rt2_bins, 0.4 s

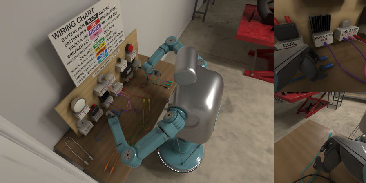R 450 -276 875, 45 -45 -77, -89 -26 -37, 10, tips 18 29 106, 18 66 108, 6 43 74. L 552 227 830, 0 -57 -82, -100 0 0, 11, tips 18 -29 106, 18 -65 107, 6 -44 74. Base. Camera 15 678 1927, 35 -52 -78, -87 -49 -6

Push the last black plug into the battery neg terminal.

0 109 139 123 124 136 77 227 128 128 128 128 128 128 128 128 128 128 128 128 128 128 128 228 128 128 128 128 128 128 128 128 128 128 128 128
